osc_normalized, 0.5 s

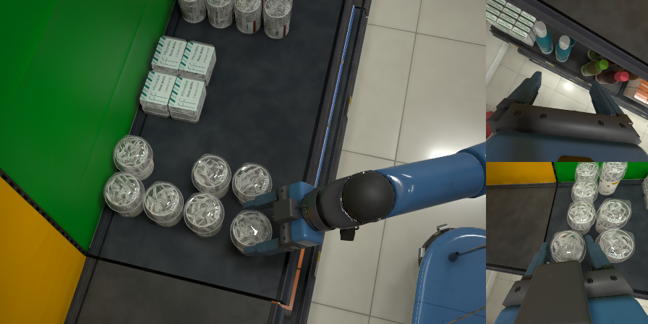R 714 156 96, 74 20 -64, 26 -97 0, 68. L 505 649 54, 47 12 -87, 30 -95 3, 94. Camera 636 446 1101, 11 -37 -92, -97 -24 -2

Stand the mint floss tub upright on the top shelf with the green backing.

[-0.035, -0.017, 0.140, 0.000, 0.000, 0.000, -0.24, 0.000, -0.001, 0.000, 0.000, 0.000, 0.000, -1.00]
